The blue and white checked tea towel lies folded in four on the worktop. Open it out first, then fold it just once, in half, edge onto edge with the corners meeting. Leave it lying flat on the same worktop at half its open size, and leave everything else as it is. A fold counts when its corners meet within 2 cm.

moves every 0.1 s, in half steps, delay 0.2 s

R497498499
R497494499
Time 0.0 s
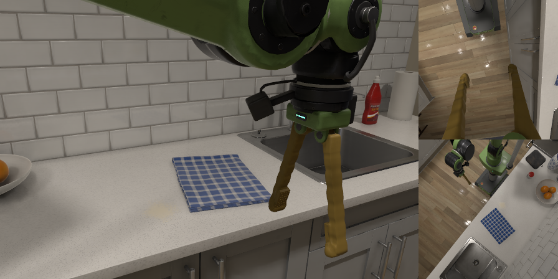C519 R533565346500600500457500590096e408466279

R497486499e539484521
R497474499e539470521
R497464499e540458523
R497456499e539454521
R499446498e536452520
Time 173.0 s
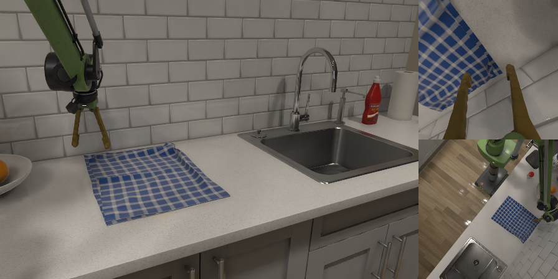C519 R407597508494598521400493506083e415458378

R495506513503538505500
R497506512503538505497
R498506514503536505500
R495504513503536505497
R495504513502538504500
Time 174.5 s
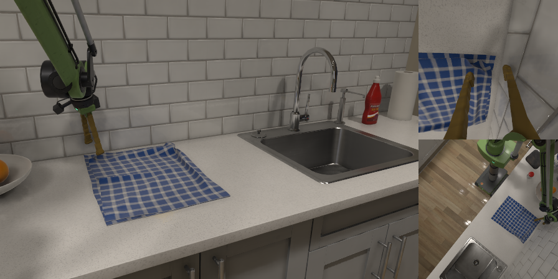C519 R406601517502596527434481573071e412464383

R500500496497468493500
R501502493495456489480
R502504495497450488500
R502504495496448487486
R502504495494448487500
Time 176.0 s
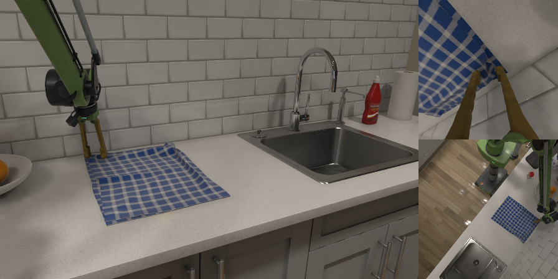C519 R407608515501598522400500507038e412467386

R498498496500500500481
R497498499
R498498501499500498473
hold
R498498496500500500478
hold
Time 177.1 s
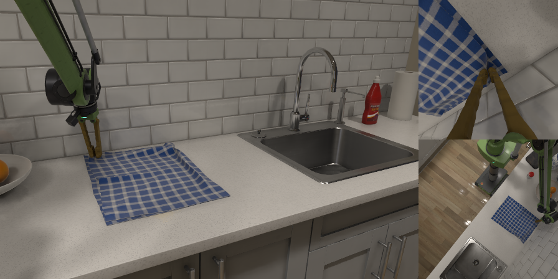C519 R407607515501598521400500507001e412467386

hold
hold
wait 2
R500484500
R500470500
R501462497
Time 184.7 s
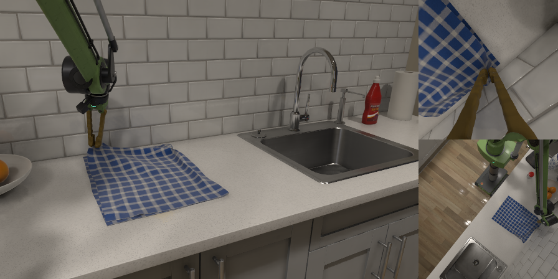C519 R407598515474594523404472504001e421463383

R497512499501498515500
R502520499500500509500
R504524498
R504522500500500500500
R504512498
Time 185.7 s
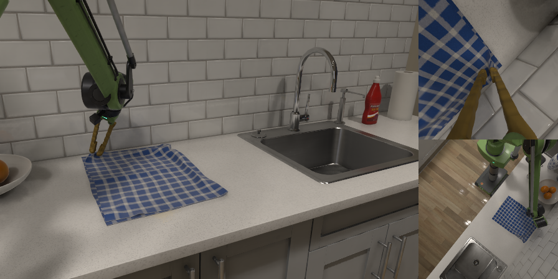C519 R408604515462590522408460503014e425467386

R499494498
R499490498
R505478496
R507468492502500499504
R509462487501498497500
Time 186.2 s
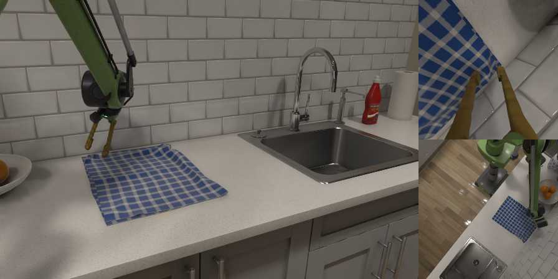C519 R408602515462590522408460503042e425466385

R507464481501494493519
R501476479502486486500
R497486479500480478526
R494494478500478473500
R493496477502478472523
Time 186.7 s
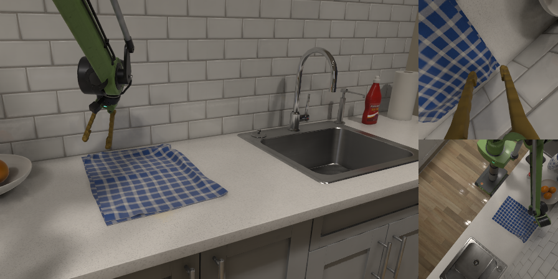C519 R410594510471594520404472491071e424459380

R494498474503478474500
R493498477502480477514
R494498483502484481500
R496498487500488487500
R497500493498494492500
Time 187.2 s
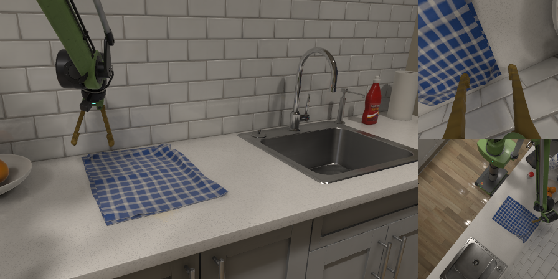C519 R409594504486597518404491475095e418455376

hold
hold
hold
R515498508500498500495
R535496517499498498482
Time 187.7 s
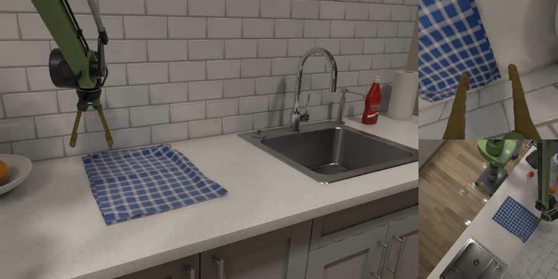C519 R409594504489598517404494472095e417455376

R558494528498496496500
R576492537498494496472
R589492542497492495500
R595494545497492495475
R592494544499492494500
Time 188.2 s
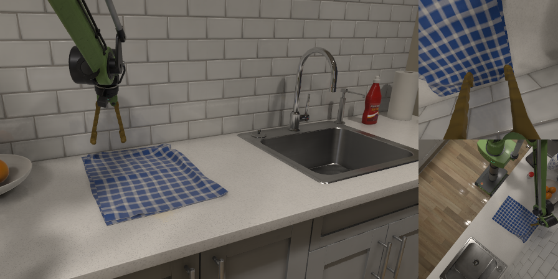C519 R426593512491599515406496467067e424460380

R594494543499492494489
R596496543497494495500
R593498542498496496497
R594500539501494497500
R594500539501494497497
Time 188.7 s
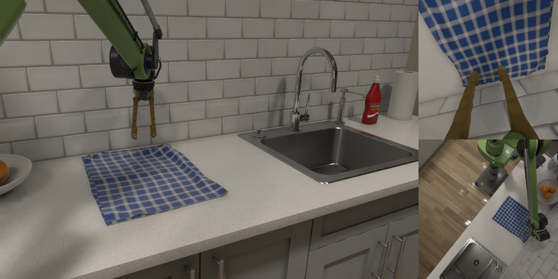C519 R452592524494599511408499461044e435471388

R592502538498496496500
R585502534498496496500
R566500526501496497500
R544500517
R520500508501498497500
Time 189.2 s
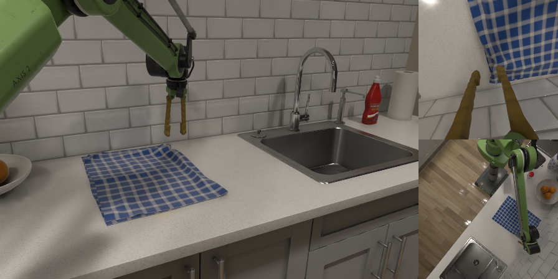C519 R477593534495599510410499457041e446485395

hold
hold
hold
R485508492500502500490
R467518483500502500474
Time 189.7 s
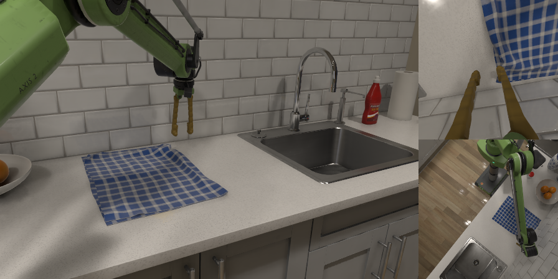C519 R479593534495599510410500456041e447487395

R450526475
R446534471500500500471
R461536479
R485534492
R503528501
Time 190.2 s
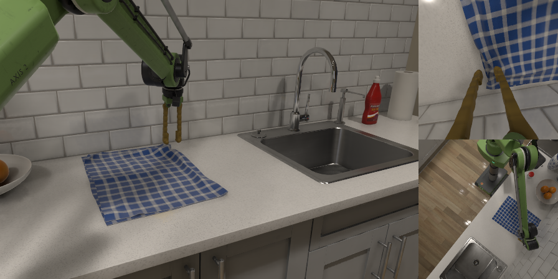C519 R468601529496599510410501457019e442482394

R512524506
R517518507
R520512508
R511504504
R501496502
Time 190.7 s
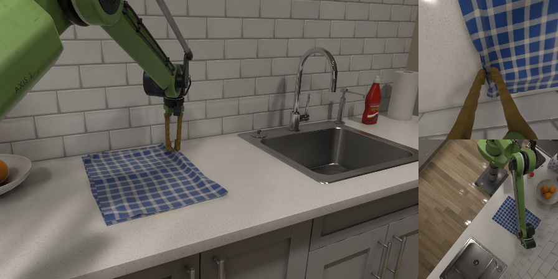C519 R472607530495599510410500457012e444487396

R498480501
R502464499499500498528
R502452490
R499448480500500500534
R494456452499500498500
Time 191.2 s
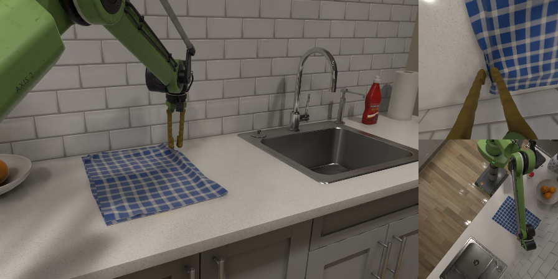C519 R473601530496599509410500457016e444484395

R489470421496500497527
R483482404495500498500
R482486398495500498515
R481486396495500498500
R479484397495500498506
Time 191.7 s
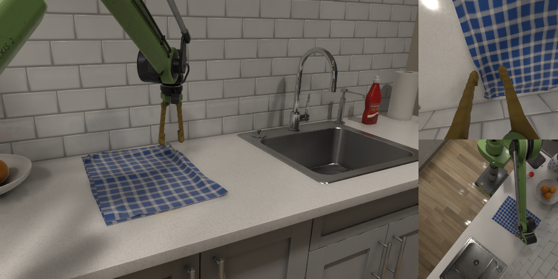C519 R470594509497600507410501457056e442465382

R480486394492500497500
R480488394492500497507
R476490396493500499500
R474492395493500499507
R468496398
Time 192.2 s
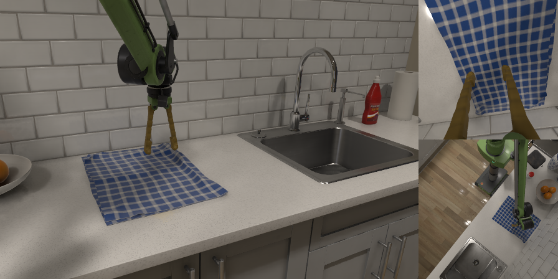C519 R465591481499600503410501457068e438448367

R463504400495500498509
R458508400
R454510405497500499509
R449516409
R447518408498500501508
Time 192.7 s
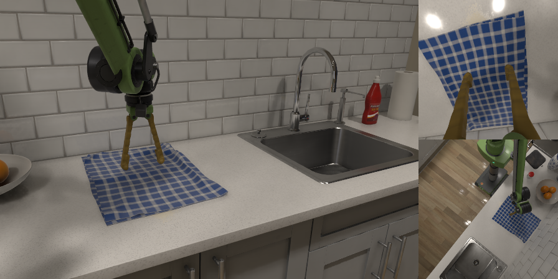C519 R456593455501600501410501457085e433437353

R449518413
R453516421496500502505
R463512438
R476508459
R485504478
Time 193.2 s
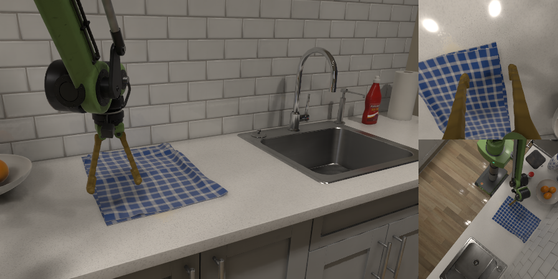C519 R443597433500600501410501457096e428432345

R492500493
hold
hold
R511488499500504500500
R529476500500508500500
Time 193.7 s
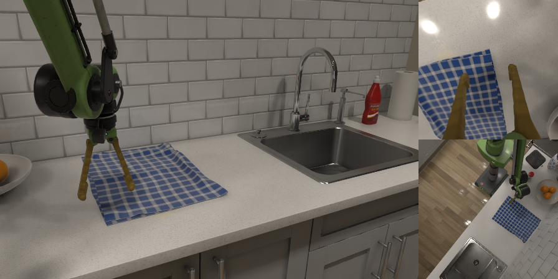C519 R442598430500600500410500457096e428432344

R548458499500514500500
R564448498500520500500
R576440497500524500500
R579440493499524498500
R582444487501526497500
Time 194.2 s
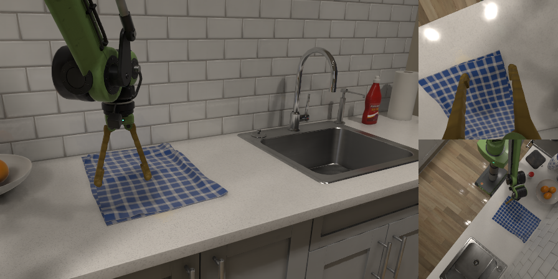C519 R456587430499600500404499471096e432428335

R585452479501524497500
R587456469499524498500
R585462465499524498500
R587466460501524497500
R588466457501522497500
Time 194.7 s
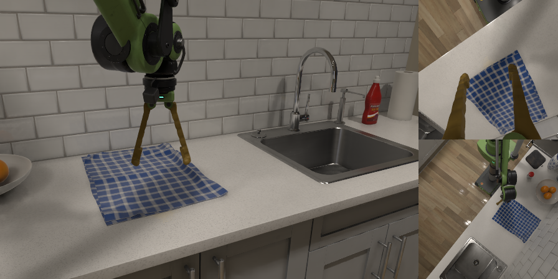C519 R480574424499600500400499494096e436424323

R586468458499522498500
R585468459499524498500
R586468458499524498500
R586466458498522496500
R583468460498522496500
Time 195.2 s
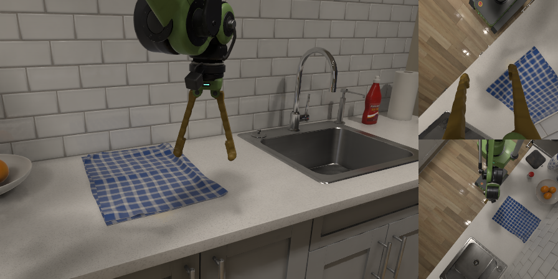C519 R505566412498600500401498516096e440422315

R577472463499520498500
R559478471499516498500
R540484481498510496500
R518490491500506496500
R505496496
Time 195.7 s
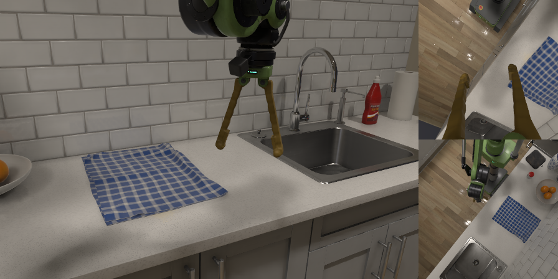C519 R523559404499600500405499531096e443422312

hold
hold
hold
hold
R496496500
hold
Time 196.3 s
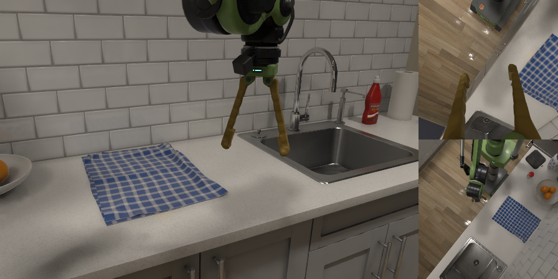C519 R524559403500600500405500532096e443422311

R497496499
hold
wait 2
R486502511
R470508526
R453514545
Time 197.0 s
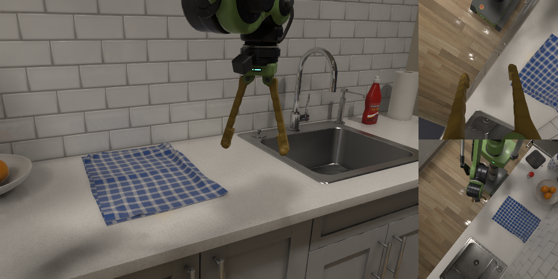C519 R523559404500600500405500532096e442422311

R437518559503500501500
R427522566504500500500
R426522567
R423522570504500500500
R424524572
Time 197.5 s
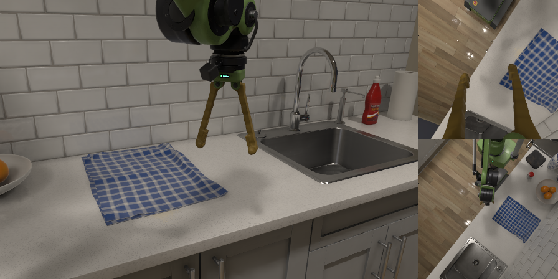C519 R507565419501600502405500532096e441423319

R423524570504500500500
R425524570
R424524572504500500500
R426524571
R427524569
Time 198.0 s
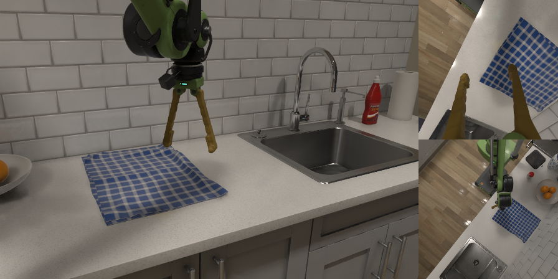C519 R487572439502600504405501532096e439427331

R425524570504500500500
R425524570
R424522568504500500500
R423524570
R425524570505502502495
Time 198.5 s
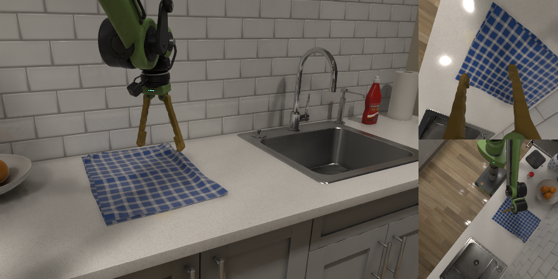C519 R465580460503600507405501533096e435433345

R424526568507504501500
R424526568508506503491
R422526569508506503500
R422524569508506503494
R421524567507506501500
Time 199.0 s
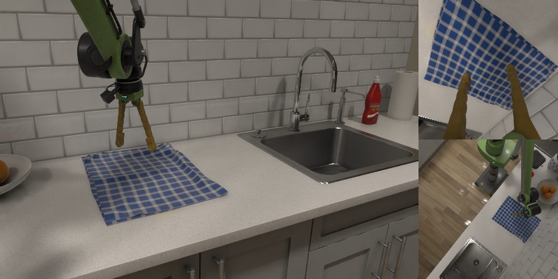C519 R447586478503599511407499536087e429441359

R421526567507506501496
R423526566508506503500
R424526568510508502496
R423526566509508500500
R425526565507506501496
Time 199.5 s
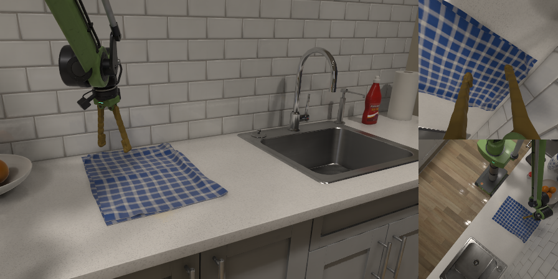C519 R426594496503598517409496542075e421451371

R427524564508506503500
R429522561508506503500
R446516544507504501500
R462512532
R481506516503502501500
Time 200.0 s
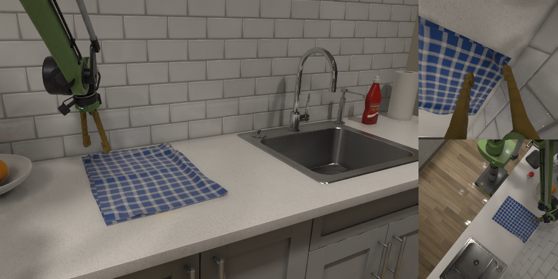C519 R408600513504597523412492547071e412462381

R493500503
hold
hold
hold
hold
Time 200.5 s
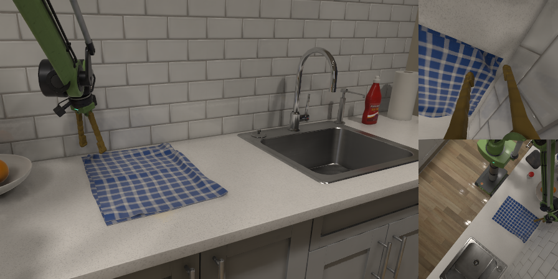C519 R406601515504597524413492548071e411463383

hold
R499498498
hold
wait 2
R492504488498496496485
R485508478495492494469
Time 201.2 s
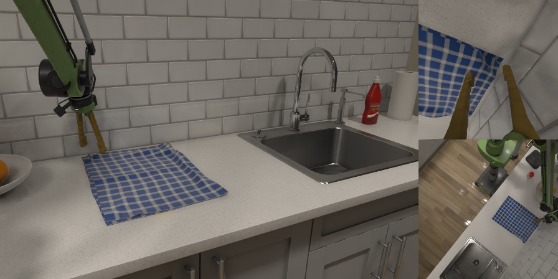C519 R406601515503597524412491548071e411463382

R482512473494488492500
R485516474495488494500
R489522481496494495500
R493526490
R496520497
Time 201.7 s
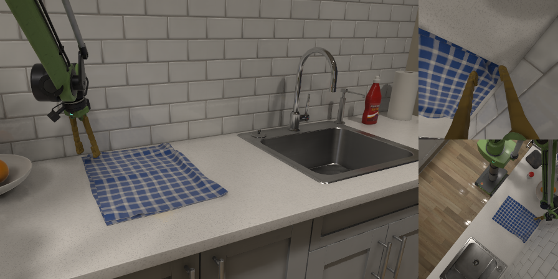C519 R403605509507598520409498540043e409463382

hold
hold
hold
R497498499500500500489
R496498497500500500479
R497498499
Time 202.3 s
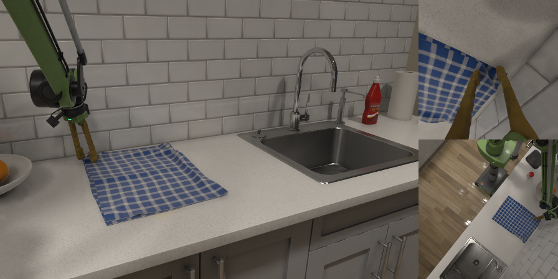C519 R402608509507598520409499541040e408465384

R498498501500500500474
hold
R498500496500500500480
R498498496
hold
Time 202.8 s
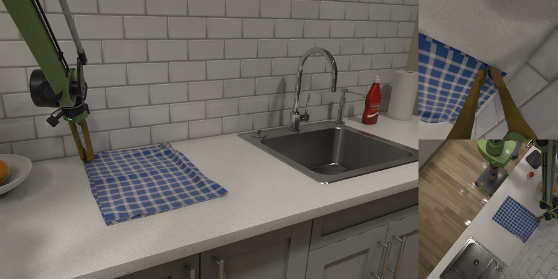C519 R402608509507598520409498541003e408465384

hold
hold
hold
R498500501
hold
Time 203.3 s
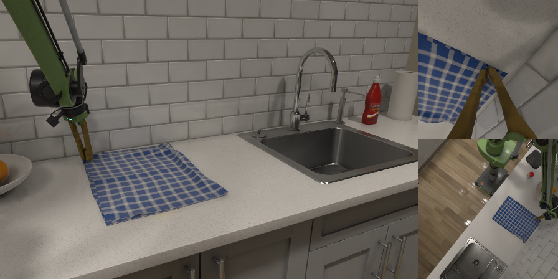C519 R402608509507598520409498541001e408465383

hold
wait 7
R499496498
R501486497
R505474496
R506464495
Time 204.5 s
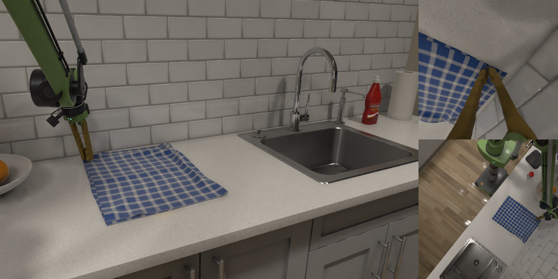C519 R403607509507598520409498541001e409464383

R509462496
R509460496
R507462497
R506464495
R506468495
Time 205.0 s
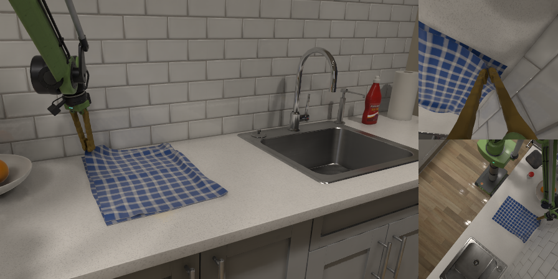C519 R405597508507598519409498541001e410459378

R503482496
hold
hold
hold
hold
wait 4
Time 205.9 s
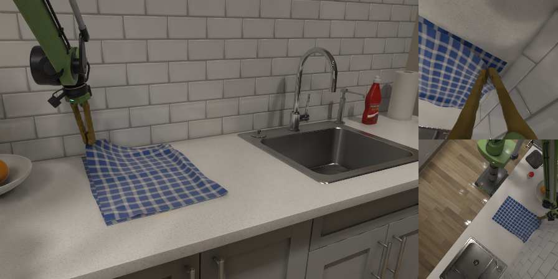C519 R406593507507598520409498541001e411456376

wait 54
R497500499502498504500
R496504500506498508500
R492510502510498515500
R490516503512498521500
R490516503513498523500
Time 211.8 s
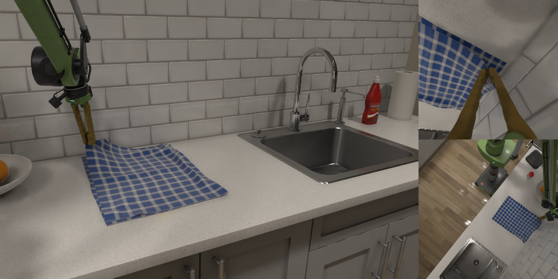C519 R406594507503597522408493540001e412455376

R490514503512496521500
R490516503510498515500
R492518502506498508500
R492520502
R492522502
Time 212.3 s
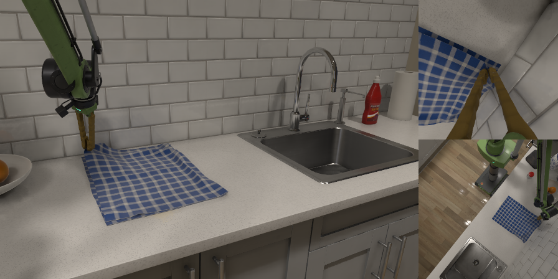C519 R404599508486594532410474536001e416456376

R492524502
R493522499
R495512498
R496502500500500500540
hold
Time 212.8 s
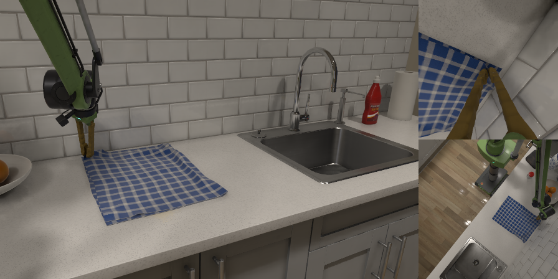C519 R403605509485593533410473535001e415459379

hold
hold
hold
hold
hold
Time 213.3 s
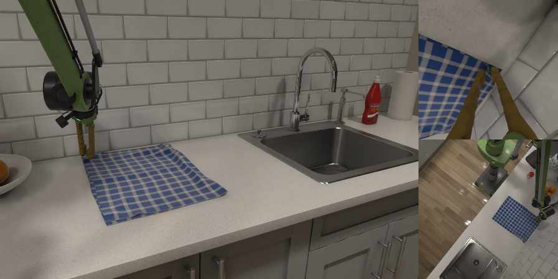C519 R402605509485593533410473535025e415459379

hold
hold
R499496498
R499494498
R499494498
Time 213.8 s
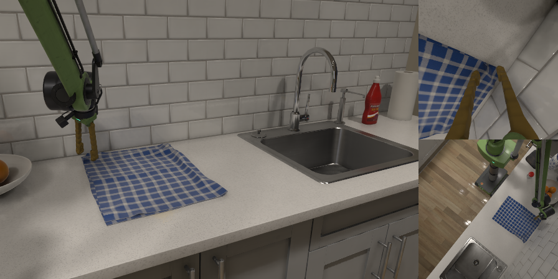C519 R402604509485593533410473535041e415459379

R499492498
R501480497
R503466496499500498509
R505464497497500495500
R510472502496498491528
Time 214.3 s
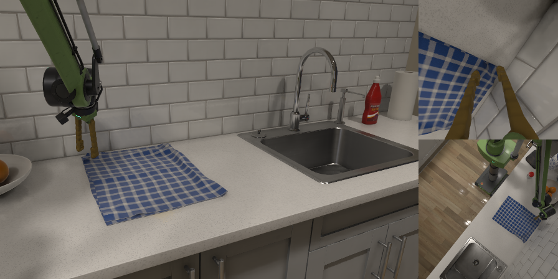C519 R403600508486593532410474535042e415456377

R511490510492494484500
R510506515491492476523
R505514515491494478500
R504510509493496486500
R504504505497498493500
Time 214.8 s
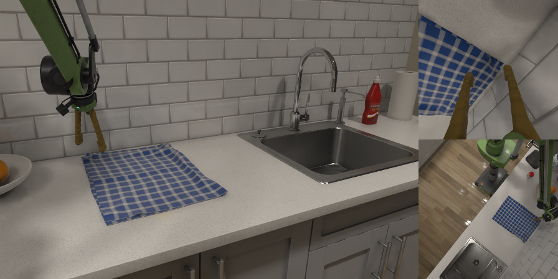C519 R406598511499597525406490532080e413459379

hold
hold
hold
hold
hold
hold
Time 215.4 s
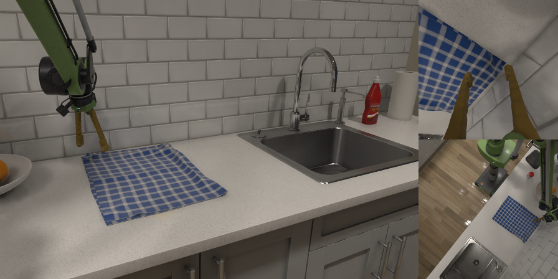C519 R407599512501597524405494532080e412460380

R496500500
hold
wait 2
R496500497500504500497
R494502496499510498490
R491504495499518498500
